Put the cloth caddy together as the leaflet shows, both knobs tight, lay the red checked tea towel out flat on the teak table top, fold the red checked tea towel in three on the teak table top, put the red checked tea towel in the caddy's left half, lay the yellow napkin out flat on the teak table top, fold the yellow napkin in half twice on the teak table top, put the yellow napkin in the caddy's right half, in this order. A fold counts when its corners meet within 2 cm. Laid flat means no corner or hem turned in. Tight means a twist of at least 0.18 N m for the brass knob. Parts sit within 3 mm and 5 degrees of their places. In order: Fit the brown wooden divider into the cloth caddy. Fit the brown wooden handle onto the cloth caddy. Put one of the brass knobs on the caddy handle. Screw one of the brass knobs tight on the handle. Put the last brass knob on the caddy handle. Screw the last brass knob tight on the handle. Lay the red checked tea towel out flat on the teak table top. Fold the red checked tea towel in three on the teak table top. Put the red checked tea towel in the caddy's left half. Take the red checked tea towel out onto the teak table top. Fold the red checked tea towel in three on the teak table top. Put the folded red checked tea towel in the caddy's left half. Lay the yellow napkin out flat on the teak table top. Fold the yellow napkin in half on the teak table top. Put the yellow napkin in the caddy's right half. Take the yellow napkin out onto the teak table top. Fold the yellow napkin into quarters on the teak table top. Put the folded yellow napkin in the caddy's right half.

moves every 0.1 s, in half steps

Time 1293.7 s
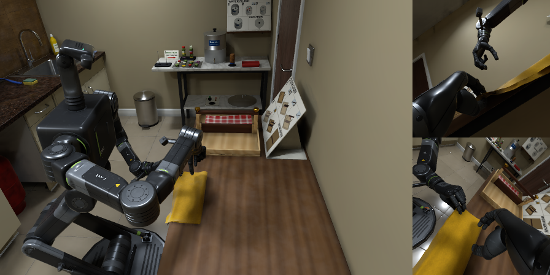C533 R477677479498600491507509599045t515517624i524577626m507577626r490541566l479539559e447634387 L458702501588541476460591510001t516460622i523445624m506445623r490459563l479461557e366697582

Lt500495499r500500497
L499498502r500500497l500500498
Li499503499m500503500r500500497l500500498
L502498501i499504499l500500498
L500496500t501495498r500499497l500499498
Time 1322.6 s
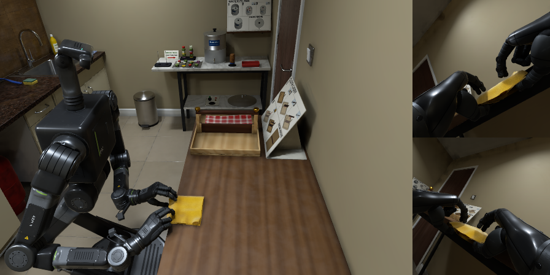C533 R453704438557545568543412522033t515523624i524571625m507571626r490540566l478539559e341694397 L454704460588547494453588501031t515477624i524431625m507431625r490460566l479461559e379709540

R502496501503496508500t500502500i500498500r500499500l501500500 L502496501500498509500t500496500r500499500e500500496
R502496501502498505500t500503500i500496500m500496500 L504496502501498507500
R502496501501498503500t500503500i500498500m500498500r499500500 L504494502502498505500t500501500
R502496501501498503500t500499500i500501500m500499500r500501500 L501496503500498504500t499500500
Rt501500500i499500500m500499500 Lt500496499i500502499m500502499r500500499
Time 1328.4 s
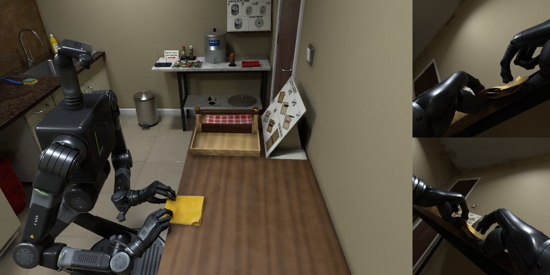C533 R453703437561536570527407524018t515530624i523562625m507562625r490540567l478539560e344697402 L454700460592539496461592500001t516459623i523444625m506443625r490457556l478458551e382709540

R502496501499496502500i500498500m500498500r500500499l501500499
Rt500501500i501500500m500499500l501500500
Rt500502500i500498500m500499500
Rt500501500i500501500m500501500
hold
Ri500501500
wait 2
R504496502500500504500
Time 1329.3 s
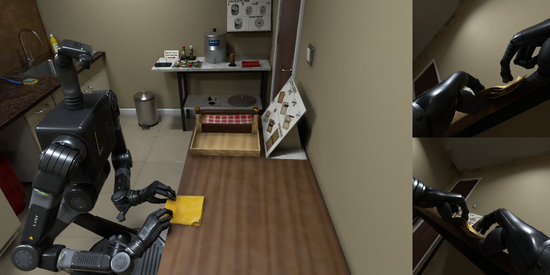C533 R453702437560537571527407525015t515532624i524562625m507562625r490540566l479539560e344696399 L454700460592539496461592500001t516459623i523444625m506443625r490457556l478458551e382709540

R504490502502500510500
R505488503501498512500
R505488503501498512500
R505490503500498509500m500499500
R504490500501498507500m499500500
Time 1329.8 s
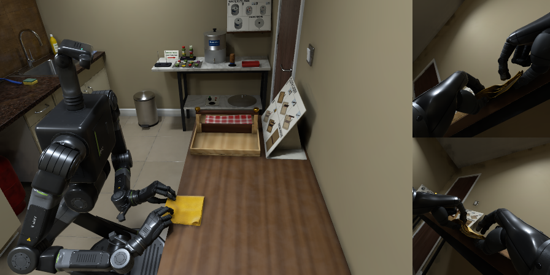C533 R453700438556541572535410525015t515532624i524562625m507562625r490540566l479539560e344694395 L454700460592539496461592500001t516459623i523444625m506443625r490457556l478458551e382709540

R504492500502498505500t500504499i500498499m500498499l500500499
R505492498502498505500t500501500i500498500m500498500l500500499
Ri500499500m500499500
R501500498t500504499i500498500m500498500r500500499l500500499
R500504500t500503500i500496500m500496500r500500501l500500501
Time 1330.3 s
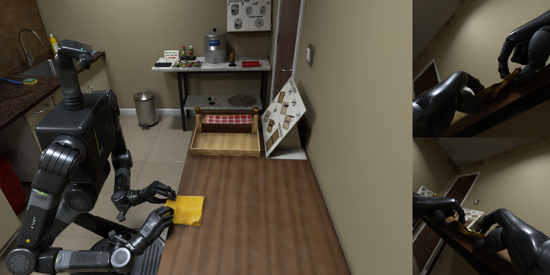C533 R454699437553542573537411524011t516534624i524560625m506560625r490540565l479539559e345693393 L454700460592539496461592500001t516459623i523444625m506443625r490457556l478458551e382709540

R497504501i500496500r500500501l500500501
R499502502t499502501i500496500m500496500
Rt499503500i500495500m500496500
Rt500504500i500495500m500496500
Rt500504500i500495500m500496500
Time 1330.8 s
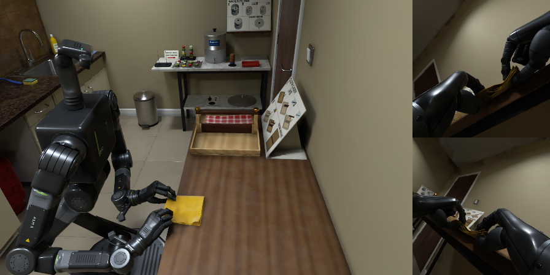C533 R453700437553542573537411524002t515538624i524554626m506554625r490540566l479539560e344694393 L454700460592539496461592500001t516459623i523444625m506443625r490457556l478458551e382709540

Rt500505500i500494499m500495500
Rt500507500i500493499m500494500
Rt500503499m500493499
Rt500510497i498495498m499495497
Rt501517495i497493498m499492496r500501498l500500498
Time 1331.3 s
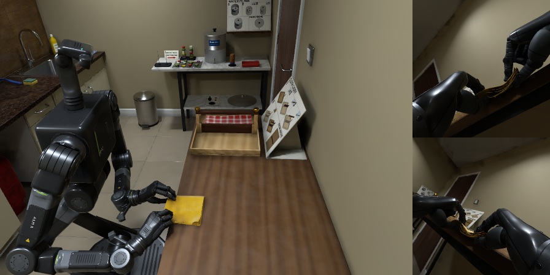C533 R453700437553542573537411524001t515534626i525549625m507552627r490540566l479539560e344694393 L454700460592539496461592500001t516459623i523444625m506443625r490457556l478458551e382709540

Rt502523493i497493497m499491495r500500497l501500497
hold
Rm498490495r500500497l501501497
Rr500500497
Rr500500497l500500498 Le521500502
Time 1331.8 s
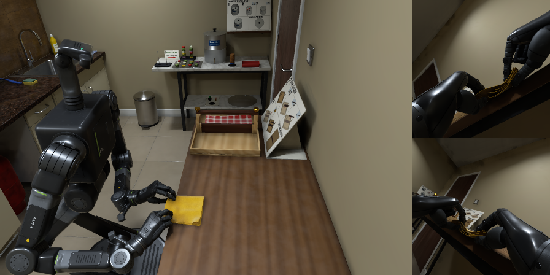C533 R453700437553542573537411524000t515537626i525551626m507553627r490540562l479540556e344694393 L454700460592539496461592500001t516459623i523444625m506443625r490457556l478458551e382709540

Rr500500497l500500498 Le552496509
Rl500500498 Le574492509
Rr500501497l500501498 Le580486506
Rl500501498 Le580482501
Rr500501498 Le580478499
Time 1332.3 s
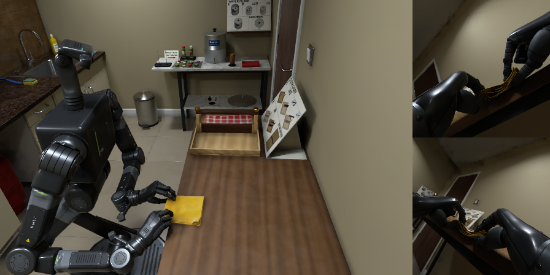C533 R453700437553542573537411524000t515537626i525551626m506553627r490541558l479541553e344694393 L454700460592539496461592500001t516459623i523444625m506443625r490457556l478458551e398706542

Rl500501498 Le578476493
R502494501499500502500r499501499 L502494501500498504500e554482492
R502488501500500504500 L502486501502498510500
R502480501500500509500r499501499 L503476499502498514500
R504474502501500512500r500502499 L504470500501496516500
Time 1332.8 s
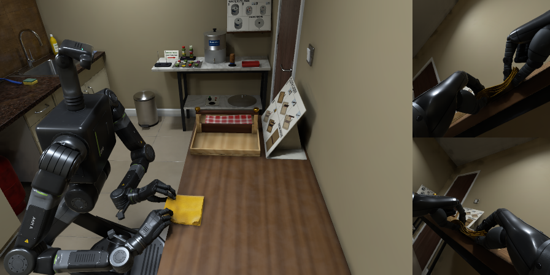C533 R453698437552544573540412524000t515537626i525551626m506553627r490542556l478542551e344692391 L454698460590544497456590500001t516459623i523444625m506443625r490457556l478458551e409703541

R506468501502498517500 L507466499501496521500
R509466500503498520500 L511464501500496522500
R514462498502498522500 L515460501500496522500
R518460500504498522500 L518460500500496522500e510494476
R522460500504498522500 L522458498501498523500
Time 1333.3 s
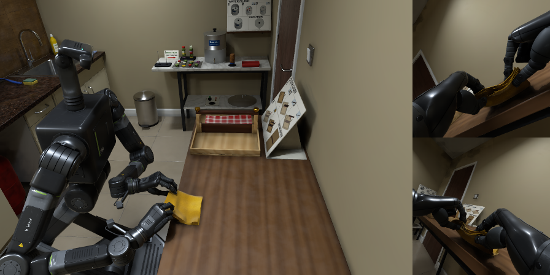C533 R455690436543550575554419523000t514537626i525551626m506553627r490543556l478542551e348685379 L456690460580560500440580499001t516459623i523444625m506443625r490457556l478458551e409703536

R525464500504498522500 L523460499501498523500e522486471
R528464499502498522500 L524462501500496522500
R528464499503498520500 L527464500499496520500e534480470
R528466499503498520500 L530466500500498518500e546474472
R529470497504498518500 L530468498500498518500e554468474
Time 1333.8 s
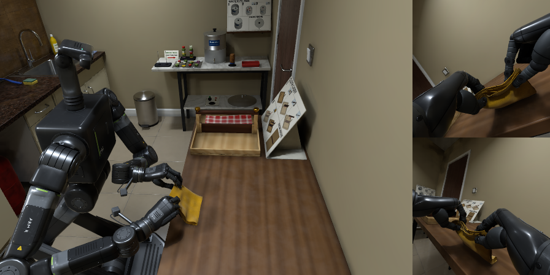C533 R461682436532555578567430522000t514537626i525551626m506553627r490543556l478542551e359673363 L462681459568573502427568497001t516459623i523444625m506444625r490457556l478458551e416699530

R533472497504498518500 L530468498500498518500e551464475
R533472497502498517500 L530468498500496518500e550462477
R531470501502498517500 L532470499499496520500e550460478
R530470502502498517500 L534472500499498520500e547458479
R532468503502498517500 L532468499500498518500e547456484
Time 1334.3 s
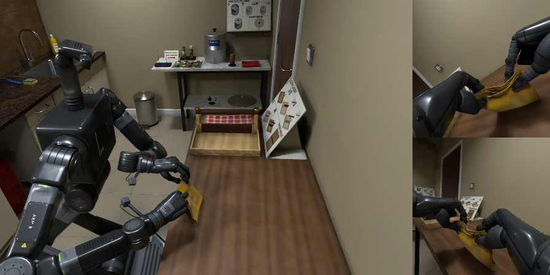C533 R468675435521557580577440522000t514537626i525551626m506553627r490543556l478542551e372661354 L470675458555583503417555495001t516459623i523444625m506444625r490457556l478458551e429689525

R531468501503498515500e543462482 L531466501500498513500e544454485
R531468501502500513500 L531466501500496513500e543454486
R531468501502500513500 L531468501500496513500e538456488
R531468501502500514500 L530468502498498512500
R530468500502500514500 L529468504498498512500
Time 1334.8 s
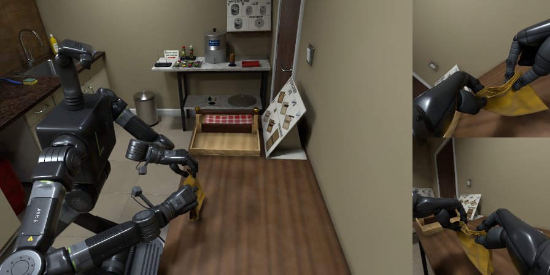C533 R476668435513557581584450521000t514537626i525551626m506553627r490543556l478542551e383651351 L477667458545589504411545493001t516459623i523444625m506444625r490457556l478458551e438679522

R525472504502500513500 L529470506498498512500e503488477
R524476506502500510500 L526472507499498511500
R521480511503500508500 L524476510500498509500e500494482
R521480516502500505500 L521478516
R521480525500498504500 L521480520501498503500
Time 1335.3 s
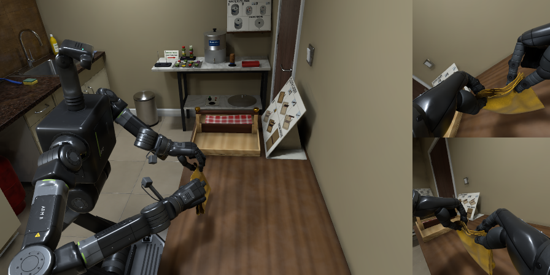C533 R482662436508556582588457521000t514537626i525551626m506553627r490543556l478542551e390648351 L484661460536593504407537491001t516459623i523444625m506444625r490457556l478458551e439676518

R523480530500498504500 L523480525501496503500
R523482534 L522482532e504496505
R520484535503500504500 L520484535501498503500
R517484536503500504500 L517486536501498503500
R515486537 L516486538e502502510
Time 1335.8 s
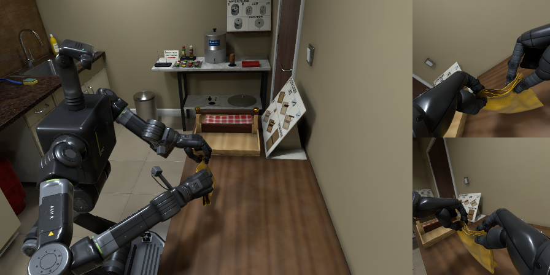C533 R487659444505555583589460521000t514537626i525551626m506553627r490543556l478542551e400650354 L489658467534594506407534489001t516459623i523444625m506444624r490457556l478458551e441675520

R511490531501500503500 L512490533502498501500
R508492524 L507494526
R503494515499500502500 L503494515500498500500
hold
L498498504
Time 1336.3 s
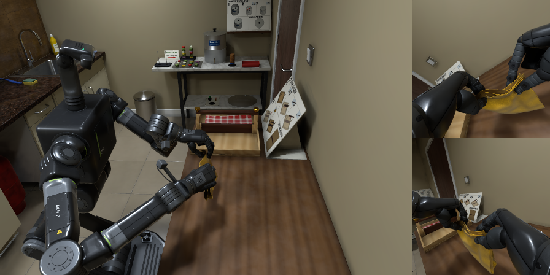C533 R489658449504555583590461522000t514537626i525551626m506553627r490543556l478542551e405650355 L491656472533594506407534488001t516460623i523444625m506444625r490457556l478458551e441675522

hold
hold
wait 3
R496496503 L496496503e492506489
L495496502
hold
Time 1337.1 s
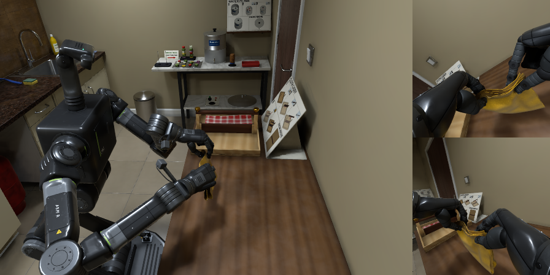C533 R489657449504555583590461521000t514537626i525551626m506553627r490543556l478542551e405650355 L491656472533594506407534488001t516460623i523444625m506444625r490457556l478458551e440676521

R496496503
hold
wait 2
R503496511 L503498511
R509496521 L509496521e511494522
R518494534 L516496533e519488541
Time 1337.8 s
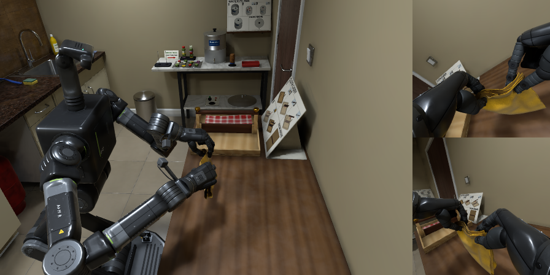C533 R490657451504555583590461522000t514537626i525551626m506553627r490543556l478542551e406650356 L492656474533594507407534488001t516460623i523444625m506444625r490457556l478458551e441676523

R524494544 L523496543501500498500e525482556
R527492552 L528496551e527478566
R528492555 L529494556501500498500e527474573
R529492556 L531492557501498498500
R529494556500502500500 L530494559502498496500
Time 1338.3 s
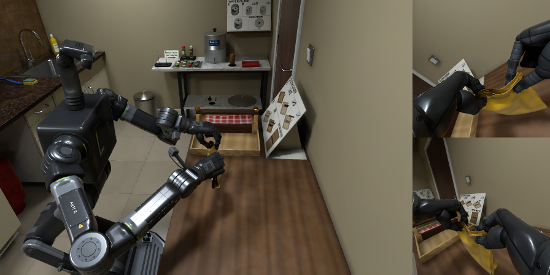C533 R498656464504555583590462522000t514537626i525551626m506553627r490543556l478542551e418653363 L500655487535593508407535488001t516460623i523444625m506444625r490457556l478458551e447671538

R529496556 L529496558e501500550
R531494557 L529496558
R532496560 L530494559
R530496559 L532494560501500498500
R529498558 L532496560
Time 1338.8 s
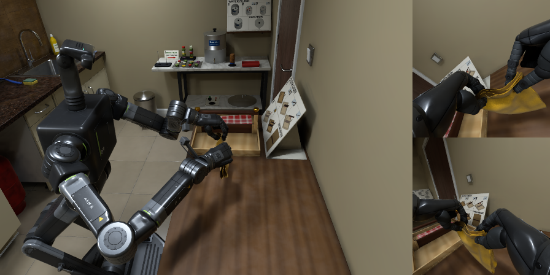C533 R506656478504555583590462521000t514537626i525551626m506553627r490543556l478542551e430656374 L508655501536593509408537488001t516460623i523444625m506444625r490457556l478458551e446671550

R527498557 L530496559501498498500
R527496557 L530498559
R527498557 L530498559503498499500e491504531
R529498558 L529498558
R529498558 L529498558
